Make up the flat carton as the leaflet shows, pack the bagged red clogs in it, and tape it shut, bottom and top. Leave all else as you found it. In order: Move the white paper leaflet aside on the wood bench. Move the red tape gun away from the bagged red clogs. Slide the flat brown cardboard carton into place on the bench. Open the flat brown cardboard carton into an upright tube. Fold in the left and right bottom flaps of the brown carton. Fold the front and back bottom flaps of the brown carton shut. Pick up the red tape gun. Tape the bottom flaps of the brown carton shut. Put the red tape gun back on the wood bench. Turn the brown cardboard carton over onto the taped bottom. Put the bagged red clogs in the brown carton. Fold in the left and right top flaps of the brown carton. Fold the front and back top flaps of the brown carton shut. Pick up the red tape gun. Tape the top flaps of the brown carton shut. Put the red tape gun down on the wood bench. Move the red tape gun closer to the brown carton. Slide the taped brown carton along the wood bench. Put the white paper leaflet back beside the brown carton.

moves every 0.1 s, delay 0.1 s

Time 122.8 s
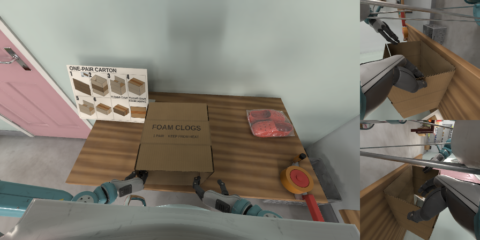C554 R526644285499564577400495503062t515508625i521586625m504585625e615589226 L459653297499564577400495502000t515461624i521450625m506448625e379574264 E504554

R500521525
R500513515
R500504505
hold
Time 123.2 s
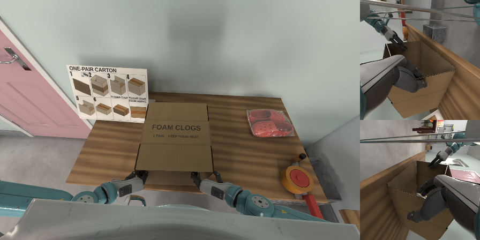C554 R526652295499564577400495502062t515508625i521586625m504585625e611593231 L458653297499564577400495502000t515461624i521450625m506448625e379574264 E504554

hold
Rt500501500i500497500m500497500
Rt500504500i500494500m500495500
Rm500495500
Rt500504500i500495500m500495500
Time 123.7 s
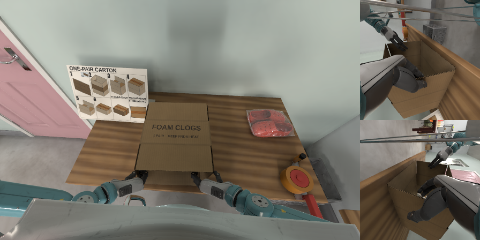C554 R526652295499564577400495502059t515509625i521583625m504583625e611593231 L458653297499564577400495502000t515461624i521450625m506448625e379574264 E504554

Rt500504500i500495500m500495500
Ri500495500m500495500
Rt500504500i500495500m500495500
Rt500504500i500495500m500495500
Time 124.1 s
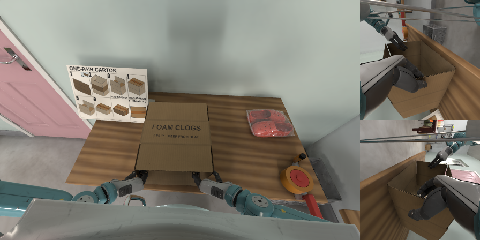C554 R526652295499564577400495502048t515514625i521577625m504577625e611593231 L458653297499564577400495502000t515461624i521450625m506448625e379574264 E504554

Rt500504500i500496500m500495500
Rt500505500i500496500m500495500
Rt500505500i500496500m500495500
Rt500505500i500496500m500495500
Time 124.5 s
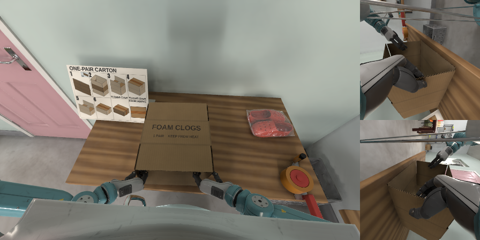C554 R526652295499564577400495502038t515518625i521572625m504571625e611593231 L458653297499564577400495502000t515461624i521450625m506448625e379574264 E504554

Rt500505500i500496500m500495500
Rt500506500i500496500m500495500
Rt500506500i500496500m500495500
Rt500506500i500496500m500495500
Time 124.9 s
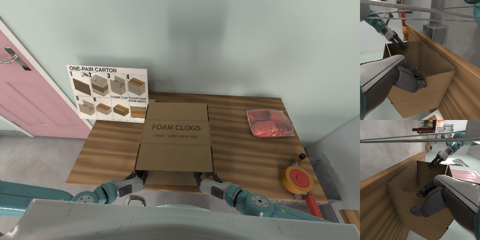C554 R526652295499564577400495502027t516524625i521567625m504565625e611593231 L458653297499564577400495502000t515461624i521450625m506448625e379574264 E504554

Rt500506500i500496500m500495500
Rt500506500i500496500m500495500
Rt499506500i500496500m500495500
Rt499506500i500495500m500495500 Li497522489
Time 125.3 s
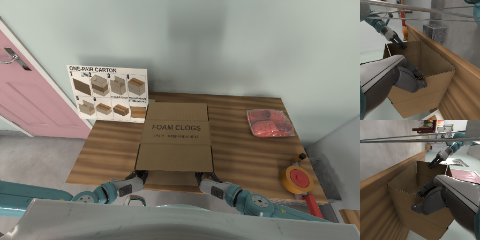C554 R526652295499564577400495502014t516531625i521562625m504559625e611593231 L458653297499564577400495502000t515461624i521450625m506448625e379574264 E504554

Rt500506500i500495500m500495500
Rt500506500i500495500m500495500
Rt500506500i500495500
Rt500501499i500495500m500499499
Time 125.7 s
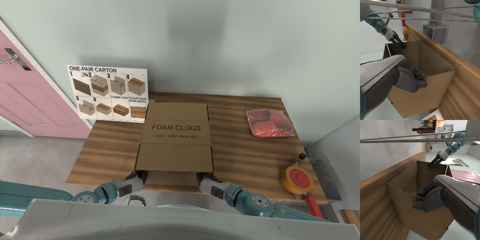C554 R526652295499564577400495502003t515537625i521556625m504553626e611593231 L458653297499564577400495502000t516461624i522450626m506448625e379574264 E504554

Rt500505499i500498500m500498499
Rt502518493i499492496m500494496
Rt503531487i499485492m501489495
Rt505538480i498479488m501486493
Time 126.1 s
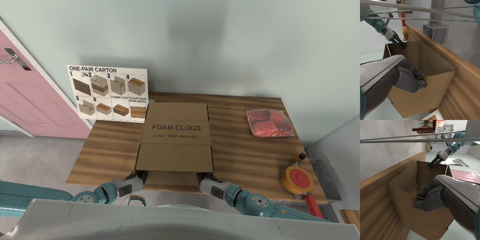C554 R526652295499564577400495502000t515539625i521554626m504553626e611593231 L458653297499564577400495502000t516461624i522450626m506448625e379574264 E504554

Li496521490
R500500500
Rm500487492
R501492501499500500500 L500492500499500500500
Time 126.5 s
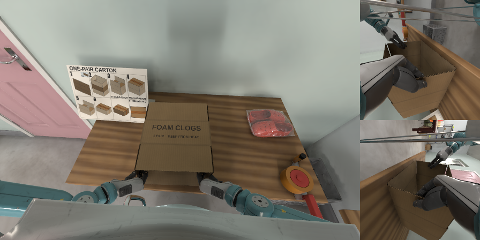C554 R526652295499564577400495502000t516540625i522553625m505552626e611593231 L458653297499564577400495502000t516461624i522450626m506448625e379574264 E504554

R501478502497500500500 L501478501497500500500
R502466504493500500500 L501466504494500500500
R503460506488500500500 L502459508488500500500
R504457508484500499500 L504457510484500500500
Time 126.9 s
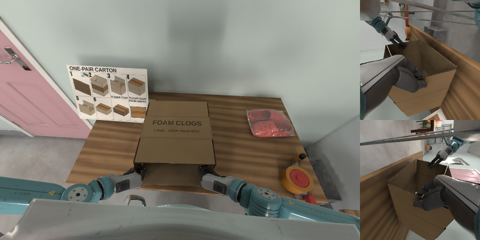C554 R526642296498570572400495503000t515540625i522553625m502552625e615589237 L459643298499570572400495502000t516461624i522450626m506448626e376569264 E504554

R506456508482500499500 L505456510482500499500e495463515
R506458509481500499500 L506459509482500499500
R506463510481500499500 L506462511481500499500
R506467513481500499500 L506466513481500499500
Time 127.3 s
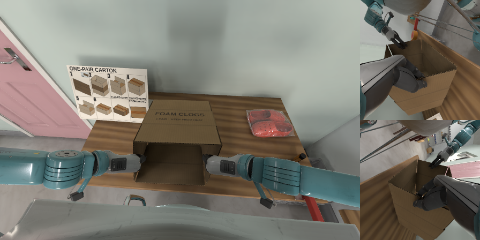C554 R529625299500586551400497504000t516540625i522553625m502552625e621575253 L461626301499586551400497504000t516461624i522450626m506448626e373554270 E504554

R507469515481500500500 L507468516481500500500
R508471517481500500500 L507470518481500500500
R508473518482500499500 L506471520481499500500
R508475519482500499500 L506474522481499500500e513477520
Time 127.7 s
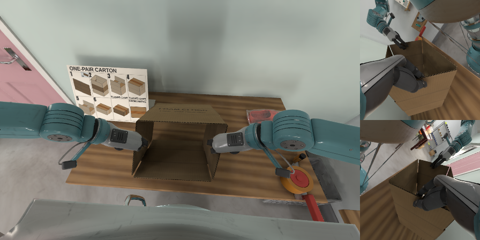C554 R532613304500597526400499504000t516540625i522553625m502551625e622563264 L464613307500597526400499505000t516461624i522450626m506448626e376539279 E504554

R508478521481500500500 L507478523481499500500e516489521
R509481523481500500500t503536480m503486492 L508482524481499499500e516494521
R509484523481500499500 L509485525481499499500
R509487523481500499500 L510487526481499500500t507466482i496520490m499516491
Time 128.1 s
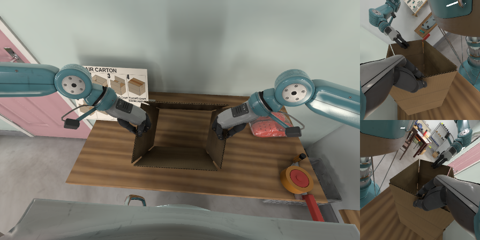C554 R536604312500600498400500504000t516540625i522553625m503552625e619557273 L467604316500600499400500504000t515461624i522450626m506448626e382532287 E504554

R509489523482499500500t503535481m501487493 L510489526481499500500
R509492524482499500500e479496523 L510492526482499500500
R509496525482500500500e476496524 L509496526482499500500
R509500526482500500500m503486492 L509500527482498501500
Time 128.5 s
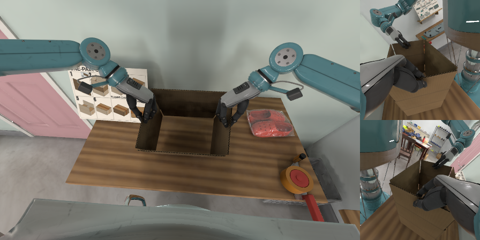C554 R540600321500596471400501502000t516540625i522553625m502551625e611555282 L471600326500596471400501504000t516461624i522450626m505448626e393535298 E504554

R509504526482499500500 L509503528482498501500
R507507524483499500500 L508506527483499501500
R506509522485500500500t502536481m500487493 L507508524485499501500
R506510520487500500500 L506509521487499501500e544525512
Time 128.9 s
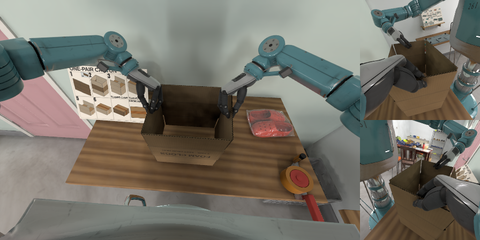C554 R543601330499585447400500501000t516540625i522553625m506552625e597556293 L475601336500585447400501502000t516461624i522450626m505448626e410541308 E504554

R504512515490500500500 L504512515490499501500e539526508
R502515509493500499500m497489494 L501516509494499501500e530523504
R501512504 L500512505497500501500
hold
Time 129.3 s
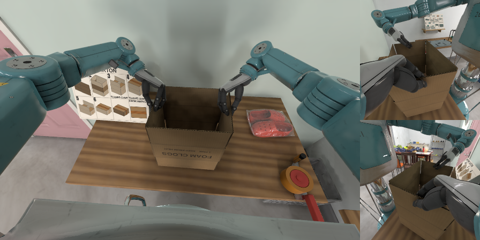C554 R544606335498576436400499502000t516540625i522553625m507552625e578557300 L477606341500577436400501501000t516461624i522450626m505448626e427552311 E504554

R501502500
Rm499487493
L499501501
hold
